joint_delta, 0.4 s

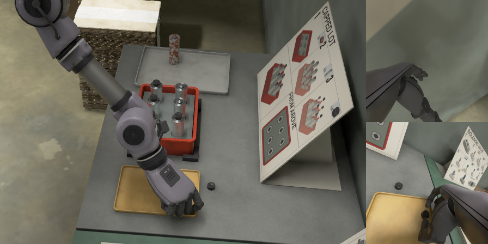R joints -11 26 56 4 -15 40, 310 -561 828, 0 0 -100, 85 -52 0, 17, tips 16 24 108, 23 68 110, 5 44 74, -11 40 66, -27 38 59. L joints 21 19 73 22 -58 -7, 593 425 1036, 0 0 -100, -100 0 0, 96, tips 15 12 123, 26 -105 124, 5 -106 125, -16 -106 122, -40 -102 103. Torso joints 705. Base. Camera 345 -1256 1751, -3 73 -69, 100 8 4

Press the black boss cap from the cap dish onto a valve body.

R512494476496513496499t500501500i500499500m500500500r500500500l500500500 L500500500501500500500 B500500500
